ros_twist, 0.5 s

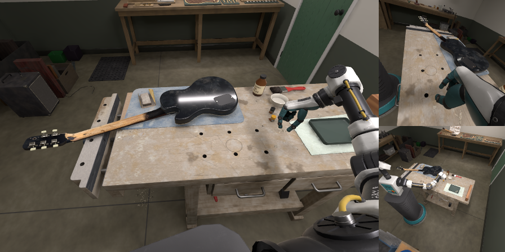R 386 -535 143, -22 26 -94, 77 64 0, 7, tips 15 31 125, 15 62 125, 6 44 74, -10 40 66, -21 39 60. Base. Head -18 48. Camera 65 -33 661, 64 -20 -74, -31 -95 -1

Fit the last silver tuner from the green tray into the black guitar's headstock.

twist: {linear: {x: 0.001, y: 0.000, z: 0.000}, angular: {x: 0.00, y: 0.00, z: 0.00}}
gripper: {position: 0.007}
thumb: {thumb_x: 0.000, thumb_y: 0.000, thumb_z: 0.000}
index: {index_x: 0.000, index_y: 0.000, index_z: 0.000}
middle: {middle_x: 0.000, middle_y: 0.000, middle_z: 0.000}
ring: {ring_x: 0.000, ring_y: 0.000, ring_z: 0.000}
little: {little_x: 0.000, little_y: 0.000, little_z: 0.000}
cmd_vel: {linear: {x: -0.005, y: -0.028}, angular: {z: 0.012}}
head: {pan: 0.00, tilt: 0.00}
